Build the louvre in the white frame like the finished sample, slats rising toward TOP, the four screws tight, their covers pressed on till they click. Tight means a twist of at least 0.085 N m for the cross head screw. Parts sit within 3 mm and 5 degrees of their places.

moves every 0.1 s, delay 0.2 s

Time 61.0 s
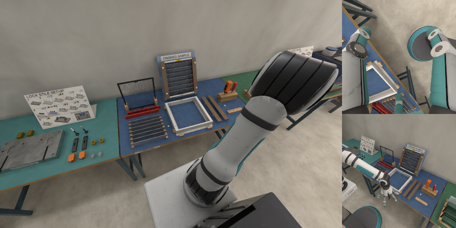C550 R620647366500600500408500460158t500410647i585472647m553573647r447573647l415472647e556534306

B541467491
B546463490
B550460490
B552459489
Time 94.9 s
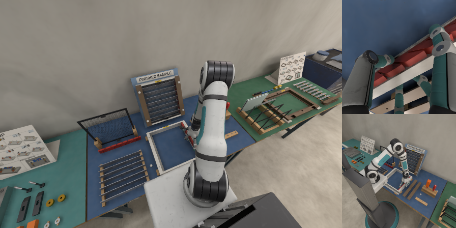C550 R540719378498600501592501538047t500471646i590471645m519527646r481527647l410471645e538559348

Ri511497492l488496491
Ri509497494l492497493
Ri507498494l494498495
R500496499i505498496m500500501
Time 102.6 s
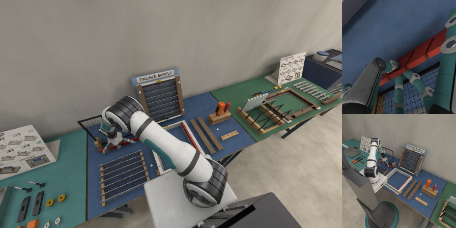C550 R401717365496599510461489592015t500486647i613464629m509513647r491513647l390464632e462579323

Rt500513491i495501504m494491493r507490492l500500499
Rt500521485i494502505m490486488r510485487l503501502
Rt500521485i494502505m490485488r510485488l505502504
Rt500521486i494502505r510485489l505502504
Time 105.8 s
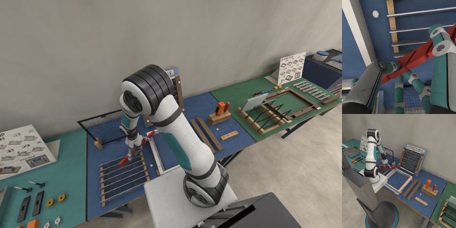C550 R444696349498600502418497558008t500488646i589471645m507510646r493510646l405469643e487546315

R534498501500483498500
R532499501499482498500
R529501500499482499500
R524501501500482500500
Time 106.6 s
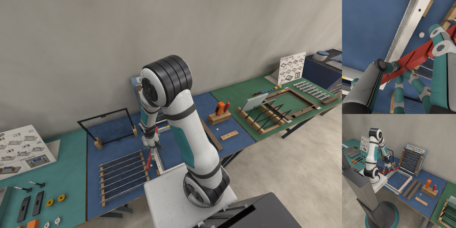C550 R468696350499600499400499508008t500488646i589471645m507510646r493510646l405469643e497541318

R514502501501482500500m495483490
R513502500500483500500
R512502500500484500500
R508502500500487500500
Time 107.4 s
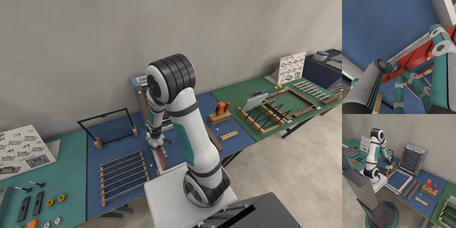C550 R476700351500600499407500463008t500488646i589471645m507510646r493510646l405469643e499542321

R497503498
R499501499
hold
hold
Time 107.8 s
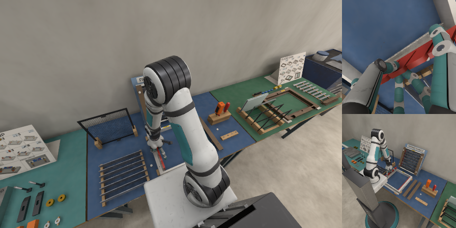C550 R475702350500600499408500461008t500488646i589471645m507510645r493510646l405469643e497544323

hold
Rm496483490
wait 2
R501500500500499501500
R500501500500499502500
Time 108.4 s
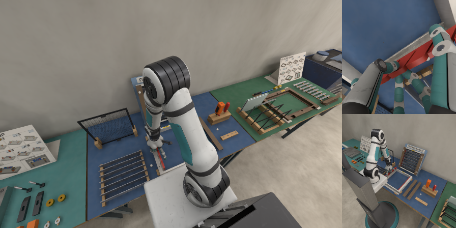C550 R474702350500600499408500461008t500488646i589471645m507510645r493510646l405469643e497544323

R500502499499500502500
R501503498499500503500
R501505499
R502505500500500502500t500522485m497484491r504482489
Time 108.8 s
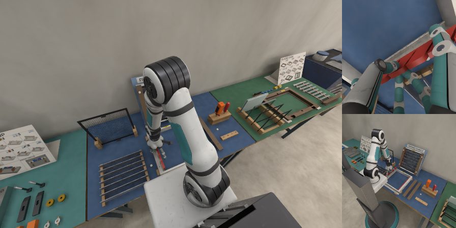C550 R474703350498600499408498461008t500488646i589471645m507510645r493510646l405469643e497545323

R501503501
R501502500499500502500
R500502500500500502500
R501502500
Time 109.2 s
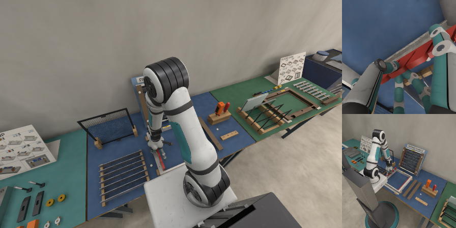C550 R474706350495600498408495460008t500488646i589471645m507510646r493510646l405469643e496546325

R501502499502500502500
R501503499503500502500
R501504499502500502500
R501504499
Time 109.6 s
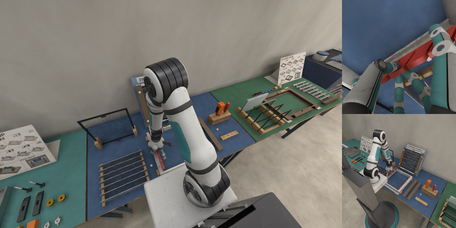C550 R473707350493600499408493460008t500488646i589471645m507510646r493510646l405469643e496547327

R501503500501500501500
R501502500
Rm497484491r503483490
hold
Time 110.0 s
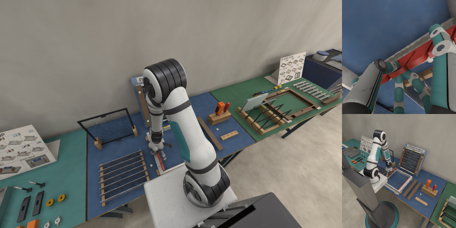C550 R473709350491600501409492460008t500488646i589471645m507510646r493509646l405469643e495548328

hold
hold
R501500499499500500500
hold
R502501499498500499500
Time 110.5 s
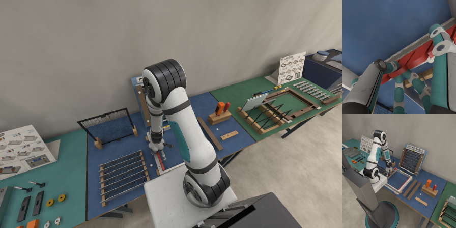C550 R473709350491600501409492460008t500488646i589471645m507510646r493510646l405469643e495548328

R502501499
R501502500499500500500
R501502499
R501502500499500500500
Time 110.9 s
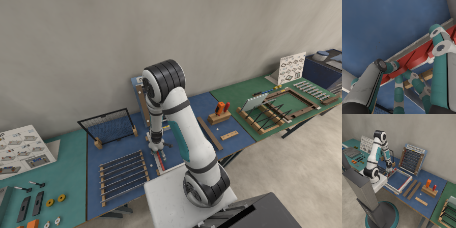C550 R473710349492600499408492461008t500488646i589471645m507510646r493509646l405469643e494549329

hold
Rm498484492r502483490
R502499499
hold
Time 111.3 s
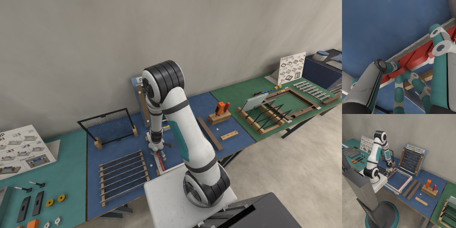C550 R473711350492600498408492461008t500488646i589471645m507510646r493509646l405469643e494550330

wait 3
Rt500512493m498492496r502492496l498499499
Rt500499500m500499500r500499500l499500500
Rm500501500r500501500
Rm501501500r499501500
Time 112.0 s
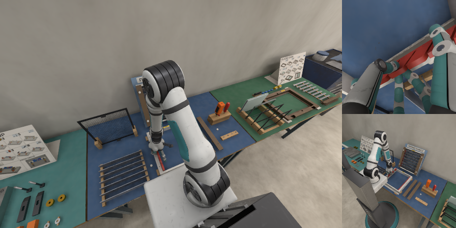C550 R473711350492600498408492461009t500488647i589471645m507510646r493510646l405469643e494550330

R501500499t500501499m501501500
Rt500500499i502500499m502501500r499501500l498499499
Rt500497499i504499498m503504500r497504500l496498497
Rt500497499m504504500
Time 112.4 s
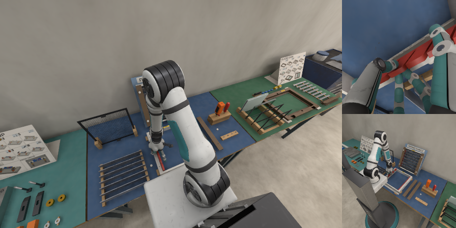C550 R473711350492600498408492461012t500485647i589471645m507511646r492511646l406470644e494550330

Rm504504500r497505500l497499498
Rt500499500m501501500r499502500l499500500
Rr500500501l499500500
Ri508497495l495498496
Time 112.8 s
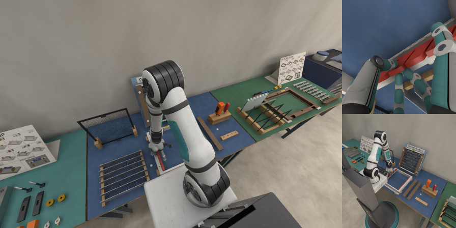C550 R473711350492600498408492461020t500482646i593470643m511514646r490514646l402468641e494550330

hold
Rm500500501
hold
R501498499l499500500
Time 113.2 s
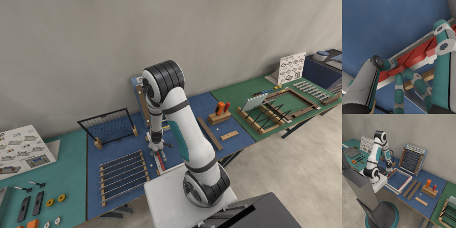C550 R473711350492600498408492461020t500482646i598468640m511514646r490514647l399467639e494550330

R501496499r500499499
R501492499i504499497r500500499l497499498
R501489499i507498495l494498495
R505488495i507498495r499501501l493498494
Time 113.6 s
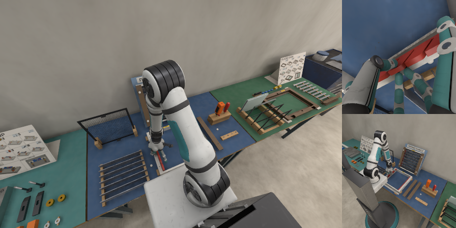C550 R473711349492600498408492461020t500482646i600467638m511514646r490514647l396466637e494550329

R511492487i506498496
R516495478499500500500i505498496
R519498471i505498496l496499496
R520499468499500499500
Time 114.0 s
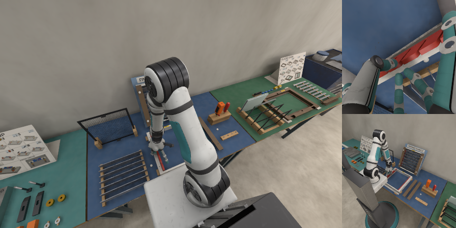C550 R475707347492600498408492461021t500482646i608465633m511514646r489515647l391465633e497546326

R519499469499499499500
R514499479l498499498
R507500491499500500500
hold
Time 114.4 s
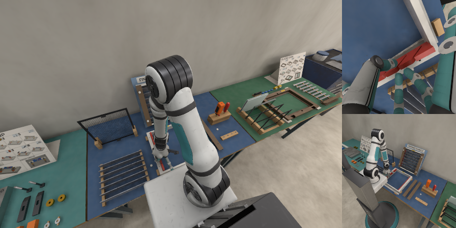C550 R483706334493600496409492460021t500482646i613463629m511514646r489515647l391465633e498543322

Rl496499496
hold
hold
R502501500
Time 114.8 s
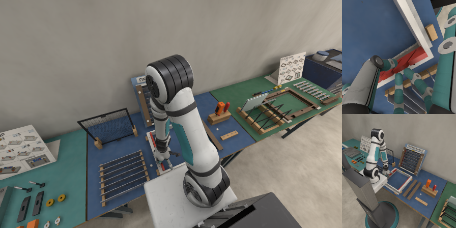C550 R484706332493600496408492460021t500482646i613463629m511514647r489515647l391465633e498543322

R503502500
R503504501
R503505501
R502505501
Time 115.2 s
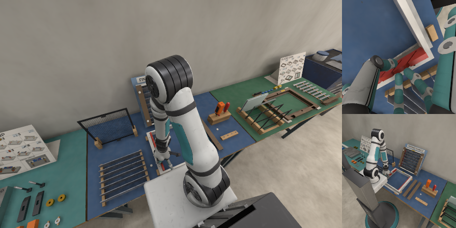C550 R484707332493600495409492460021t500482646i613463629m511514647r489515647l391465633e498544323

R501504500
R501504499
R501504499
R501504500
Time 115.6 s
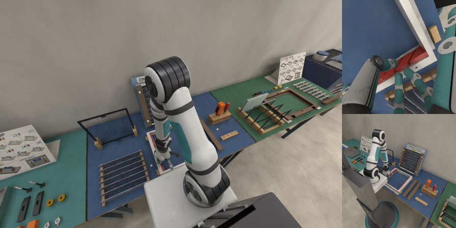C550 R485709333493600495408492460021t500482646i613463629m511514646r489515647l391465633e497546325

R501503500
R502503500
hold
hold
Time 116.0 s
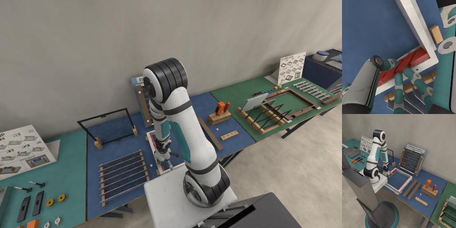C550 R485711333493600495408492460021t500482646i613463629m511514646r489515647l391465633e496547327

R501500499
hold
hold
hold
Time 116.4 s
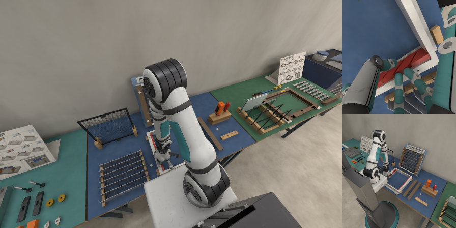C550 R485712333493600495409492460021t500482646i613463629m511514646r489515647l391465633e495548327

R501497500501502499500t500503500m498498500r502497500
R500494501501503499500t500503499m498498499r502497499
R500494501501503499500t500509495i498501502m495493496r506492495l499499499
R500496501t500501500i500500499m499499500r501499500l496498496
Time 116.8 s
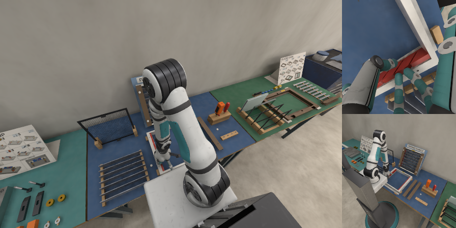C550 R485712333494600496408493461020t500482647i613463629m511514647r489514647l391465633e495548327

R500498501500501499500t500505498i499500501m497496498r503496498l497499497
Rt500508496i497501503m495494496r505494496l501500500
Rt500497501i501500499m501502501r499501501l497499497
Rt500495503i501500499m502503502r498504502l497499498
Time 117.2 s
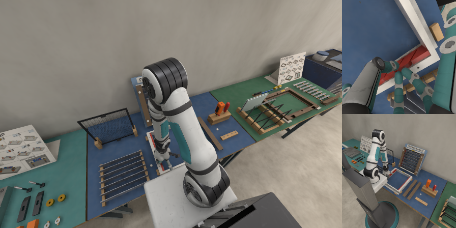C550 R484710333495600497407494464010t500487645i611464630m508511645r492510646l390464632e495546325

R501499500500500500500t500491505m504507503r496507503l497499498
R500498501i504499496l496499496
R498497502499500500500
R496495503t500499500
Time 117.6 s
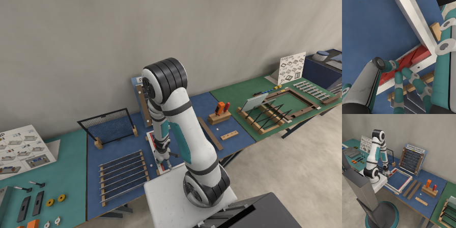C550 R484710334495600497407494464013t500485646i610464632m509511646r491511646l390464632e495546325

R495493505498500499500l496499496
R495491506l496499496
R494490508498500499500
R494491508498501499500
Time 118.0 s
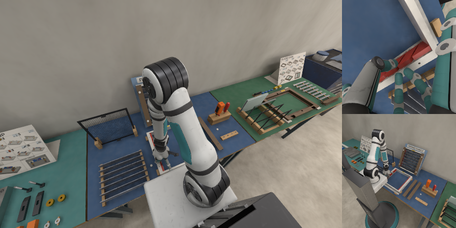C550 R482709335495600496407494464019t500483647i611464631m511514646r490514647l390464632e496545324

R494492506498502499500
R491492503500505498500
R488492499501509498500
R485492496501512497500
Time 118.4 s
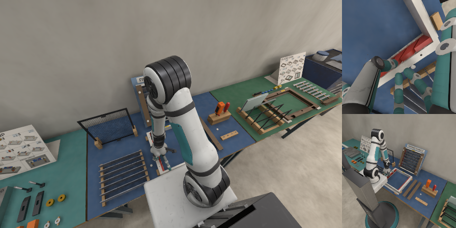C550 R479705338496600493406494466019t500483647i611464631m511514647r490514647l390464632e497544322

R483493495501515497500
R482494494502517497500
R483494493503518497500
R482494492503518497500
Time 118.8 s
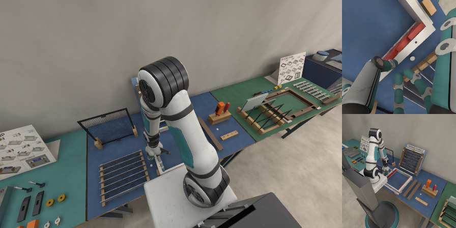C550 R472702337500600495402499482019t500483647i611464631m511514647r490514647l390464632e494542318

R482494491502517498500
R483495488501517498500
R483496484501518499500
R484498480501518500500
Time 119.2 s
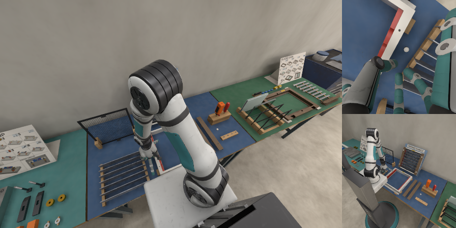C550 R464700334504600499400504508019t500483647i611464631m511514647r490514647l390464632e491542312

R485499478500518502500
R485500476500518502500
R485499475500517501500
R484498475500517501500
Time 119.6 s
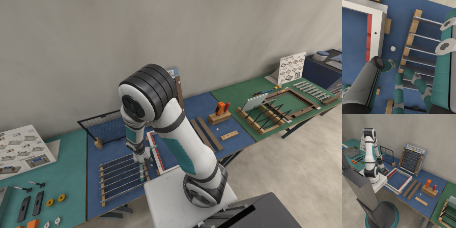C550 R457699326504600499406504534019t500483647i611464631m511514647r490514647l390464632e487542307

R484498476501518502500
R484498477501518502500
R484498476500517502500
R484499476500517501500
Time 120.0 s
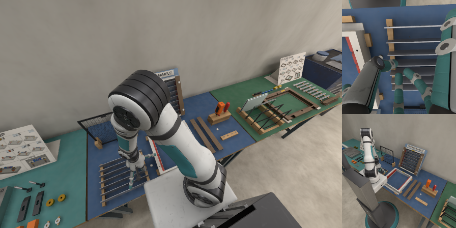C550 R450699316502600500418502557019t500483647i611464631m511514647r490514647l390464632e484542301

R485501475500517501500
R486504473500516501500
R487506472500515501500
R488508472499514501500
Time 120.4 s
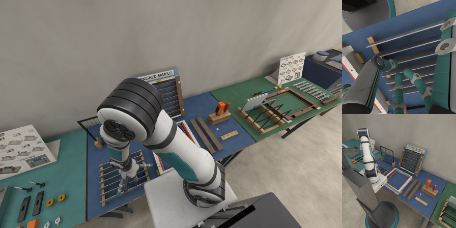C550 R442699306501600500435500576019t500483647i611464631m511514647r490514647l390464632e481542295

R489509473499513501500
R491510477500511500500
R492510482500508500500
R494511489499505501500
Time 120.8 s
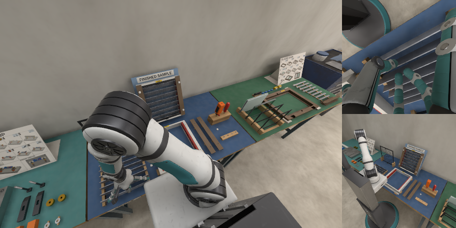C550 R437702294500600500453500588019t500483647i611464631m511514647r490514647l390464632e475545289

R496512495
R498511498
R498507499500500500500
R499504499
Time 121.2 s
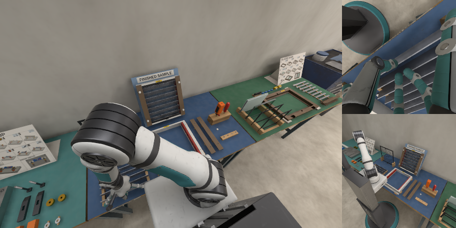C550 R433707288500600500461500592019t500483647i611464631m511514647r490514647l390464632e470550286

hold
hold
hold
hold
